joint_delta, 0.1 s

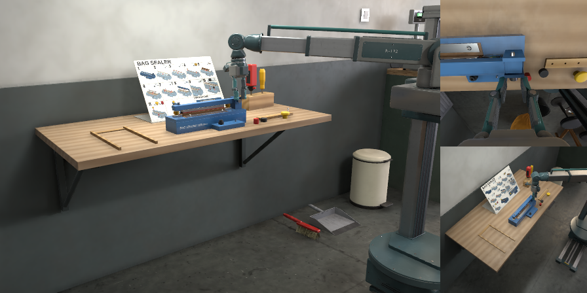R joints 48 93 165 165 3 -97 -138, 578 -568 939, 1 8 -100, -100 -1 -1, 27. Torso joints 630. Base. Camera 1687 866 1227, -55 -79 -27, -82 58 -1

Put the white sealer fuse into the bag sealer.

R513526493493497476538492 B500500500
